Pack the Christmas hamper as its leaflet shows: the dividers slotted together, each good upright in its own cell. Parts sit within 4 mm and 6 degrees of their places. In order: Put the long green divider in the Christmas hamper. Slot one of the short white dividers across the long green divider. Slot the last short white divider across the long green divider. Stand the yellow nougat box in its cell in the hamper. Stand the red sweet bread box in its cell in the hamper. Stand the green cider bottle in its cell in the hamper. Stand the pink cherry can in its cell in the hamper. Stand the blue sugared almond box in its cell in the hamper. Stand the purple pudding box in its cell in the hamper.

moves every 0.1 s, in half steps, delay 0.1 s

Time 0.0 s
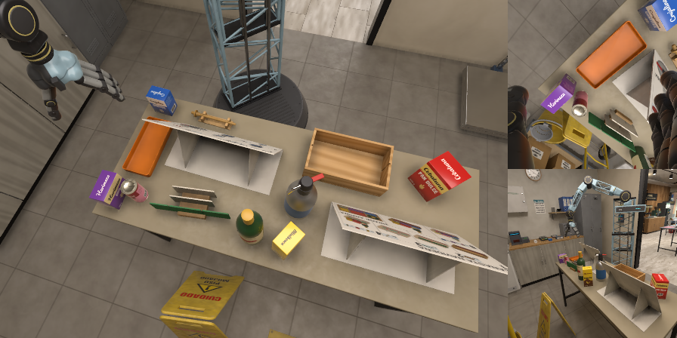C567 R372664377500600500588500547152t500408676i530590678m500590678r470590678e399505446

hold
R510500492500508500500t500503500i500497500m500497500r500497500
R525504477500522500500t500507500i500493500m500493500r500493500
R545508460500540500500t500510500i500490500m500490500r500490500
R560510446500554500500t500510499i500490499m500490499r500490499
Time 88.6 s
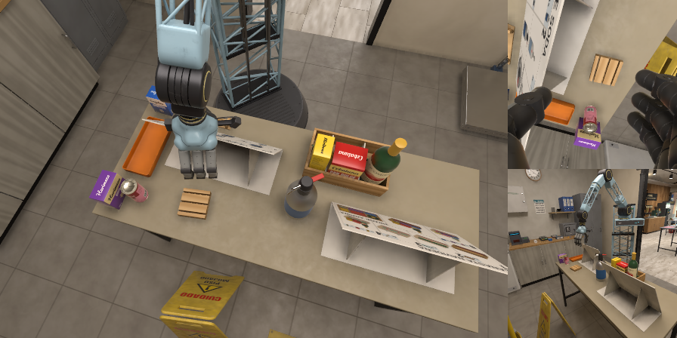C567 R455668338491600499507500400099t500438676i530560678m500560678r470560678e484510410

R351508486500490504500
R357518487498492502500
R361526489498490502500
R366542491498490504500
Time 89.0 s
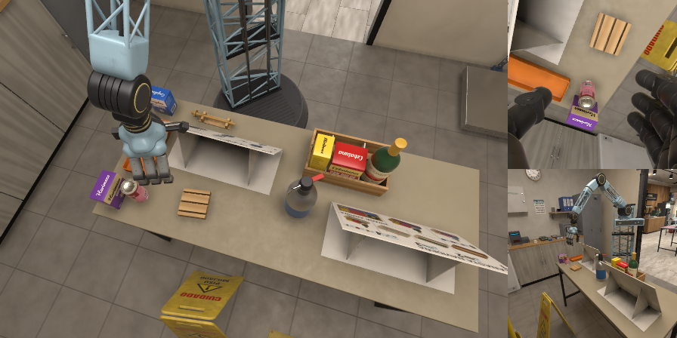C567 R424671335489599499514500401099t500438676i530560678m500560678r470560678e466517409

R372560495498492504500
R384582498498492504500
R398600498498492502500
R424620495498494502500
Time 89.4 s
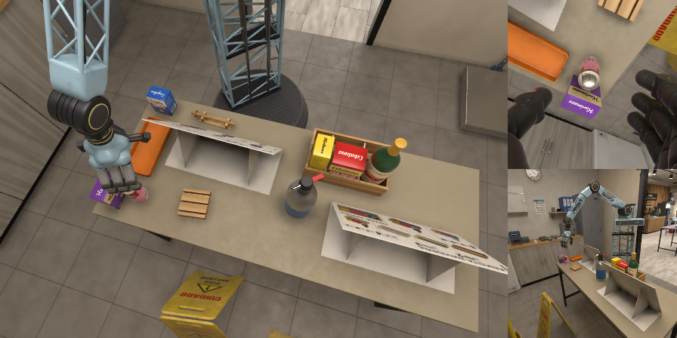C567 R398685334488599498520501402099t500438676i530560678m500560678r470560678e449531406

R448626492
R474608495
R490578498
R500540500
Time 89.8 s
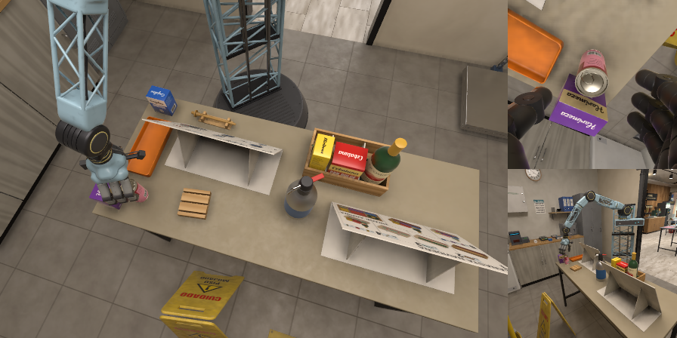C567 R388710333487599498522501402099t500438676i530560678m500560678r470560678e438555400

R504514500
hold
hold
hold
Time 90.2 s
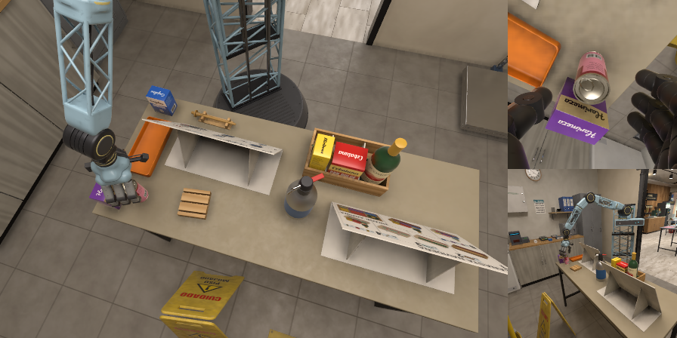C567 R388711333487599497522500402099t500438676i530560678m500560678r470560678e438556400

hold
R502500500
hold
R502500500
R502500500
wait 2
R500524502500498502500t500503500i500497500m500497500r500496500
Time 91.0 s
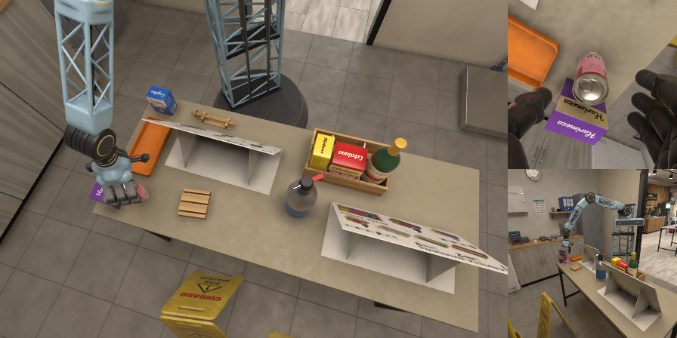C567 R389711333487599497522500402099t500438676i530560678m500560678r470560678e438556400

R500546502t500507500i500494500m500493500r500493500
R500556502t500510500i500491500m500490500r500490500
R498544500t500509500i500496500m500495500r500495500
R500526504i500496500m500495500r500495500
